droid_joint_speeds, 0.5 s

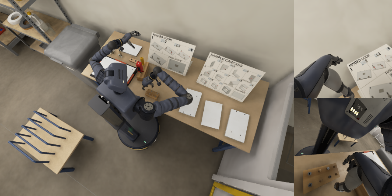R joints 68 28 -72 122 108 -85 -55, 281 -22 93, 0 0 -100, -83 55 0, 43, tips 15 6 125, 15 84 126, 6 44 74, -10 40 66, -22 38 60. L joints 27 64 3 138 50 -65 52, 499 261 313, 60 -31 -74, -78 -3 -62, 96, tips 15 12 123, 21 -106 124, 4 -106 125, -13 -107 122, -28 -104 102. Torso joints 612. Base. Camera -111 -519 1282, 24 34 -91, 64 -76 -11

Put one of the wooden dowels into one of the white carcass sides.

[-0.01, 0.00, -0.01, 0.00, -0.02, 0.01, -0.01, 0.84, 0.000, 0.030, 0.000, 0.000, -0.025, 0.000, 0.000, 0.000, 0.000, 0.000, 0.000, 0.000, 0.000, 0.000, 0.000, 0.00, 0.00, 0.00, 0.00, 0.00, 0.00, 0.00, 0.00, 0.000, 0.000, 0.000, 0.000, 0.000, 0.000, 0.000, 0.000, 0.000, 0.000, 0.000, 0.000, 0.000, 0.000, 0.000, 0.000, 0.000, 0.000, 0.000]
